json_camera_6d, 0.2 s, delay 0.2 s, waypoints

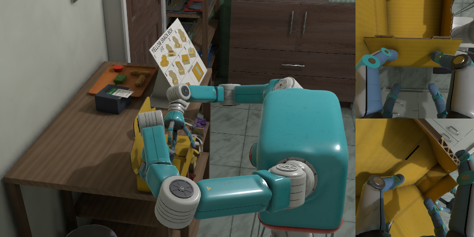R -23 96 1621, -12 89 -44, -12 -46 -88, 49, tips 0 -31 123, 80 0 119, 0 32 123, -79 0 121. L -61 163 1422, 6 70 71, 82 -45 37, 73, tips 0 42 123, 44 0 123, 0 -44 123, -44 0 123. Base. Camera 953, -2 -86 -51
{"right": {"position": [-0.023, 0.096, 1.621], "rotation": [0.985, 0.053, -0.166, -0.125, -0.456, -0.881], "gripper": 0.049, "thumb": [0.000, -0.031, 0.123], "index": [0.080, 0.000, 0.119], "middle": [0.000, 0.032, 0.123], "ring": [-0.079, 0.000, 0.121]}, "left": {"position": [-0.061, 0.163, 1.422], "rotation": [-0.575, -0.556, 0.600, 0.816, -0.446, 0.368], "gripper": 0.073, "thumb": [0.000, 0.042, 0.123], "index": [0.044, 0.000, 0.123], "middle": [0.000, -0.044, 0.123], "ring": [-0.044, 0.000, 0.123]}, "base": [0.000, 0.000, 0.000]}

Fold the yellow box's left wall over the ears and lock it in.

{"right": {"position": [-0.024, 0.098, 1.623], "rotation": [0.985, 0.049, -0.166, -0.126, -0.454, -0.882], "gripper": 0.049, "thumb": [0.000, -0.031, 0.123], "index": [0.072, 0.000, 0.123], "middle": [0.000, 0.031, 0.123], "ring": [-0.073, 0.000, 0.124]}, "left": {"position": [-0.057, 0.187, 1.471], "rotation": [-0.571, -0.419, 0.706, 0.821, -0.311, 0.479], "gripper": 0.076, "thumb": [0.000, 0.045, 0.123], "index": [0.044, 0.000, 0.123], "middle": [0.000, -0.045, 0.123], "ring": [-0.044, 0.000, 0.123]}, "base": [0.000, 0.000, 0.001]}
